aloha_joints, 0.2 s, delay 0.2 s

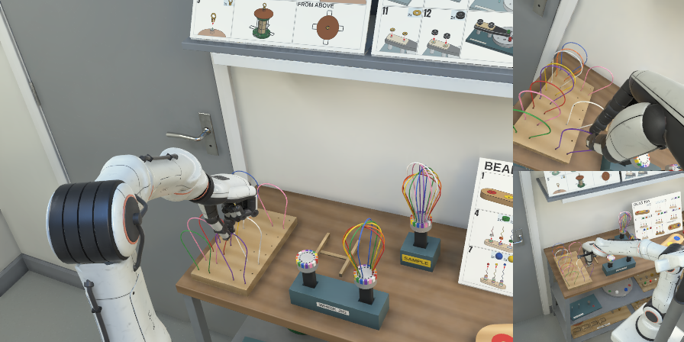R joints -5 -4 127 -47 34 52, 569 0 175, 1 0 -100, 91 -42 0, 0, tips 21 54 177, 23 75 179, 9 62 100, -14 58 89, -30 57 81. Torso joints 556. Base. Camera -477 -362 1098, 79 21 -57, 15 -98 -14
[-0.094, -0.072, 2.223, -0.825, 0.585, 0.900, 0.00, 0.021, 0.054, 0.177, 0.023, 0.075, 0.179, 0.009, 0.062, 0.100, -0.014, 0.058, 0.089, -0.030, 0.057, 0.081, 0.556, 0.000, 0.000, 0.000]

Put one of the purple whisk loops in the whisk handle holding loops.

[-0.050, -0.152, 2.178, -0.702, 0.681, 0.674, 0.00, 0.022, 0.057, 0.176, 0.024, 0.072, 0.178, 0.009, 0.062, 0.100, -0.014, 0.058, 0.089, -0.029, 0.056, 0.082, 0.556, 0.000, 0.000, 0.000]
